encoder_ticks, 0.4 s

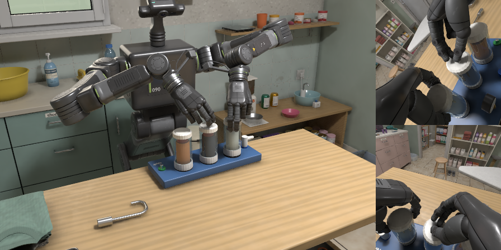R joints 89 35 -65 111 -118 75 -96, 514 -19 174, 1 51 -86, 100 0 1, 6, tips 15 36 124, 24 58 126, 6 56 124, -10 41 66, -22 39 59. L joints 124 36 -110 107 85 -53 46, 511 73 139, 0 0 -100, -87 50 0, 49, tips 15 -12 124, 24 -77 125, 6 -76 125, -10 -41 57, -22 -41 51. Torso joints 233. Camera 1400 -473 576, -85 37 -39, 41 91 -3
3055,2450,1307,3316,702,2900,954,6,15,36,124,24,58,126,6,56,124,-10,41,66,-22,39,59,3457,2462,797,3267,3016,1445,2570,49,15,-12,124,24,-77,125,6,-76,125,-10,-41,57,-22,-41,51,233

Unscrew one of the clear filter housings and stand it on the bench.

3045,2451,1299,3318,698,2898,956,7,15,36,124,24,58,126,6,60,127,-10,40,67,-21,39,60,3464,2462,805,3264,3029,1436,2562,35,18,-47,116,22,-59,122,6,-58,120,-10,-42,56,-21,-41,52,232
